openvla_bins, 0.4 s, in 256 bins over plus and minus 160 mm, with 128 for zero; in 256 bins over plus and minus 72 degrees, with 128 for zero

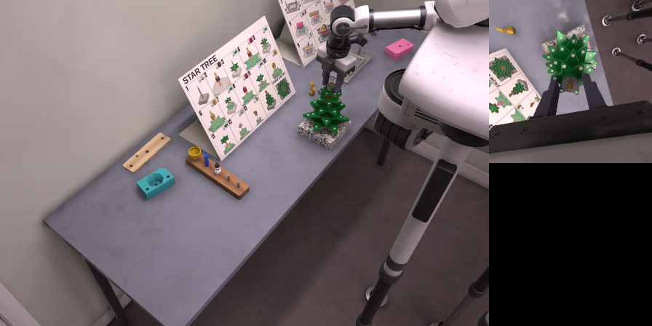R 268 -240 1427, 1 64 77, 66 57 -49, 38. Base. Camera 1948, -1 -64 -77

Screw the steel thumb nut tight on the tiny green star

128 128 128 127 77 67 89 128 128 128
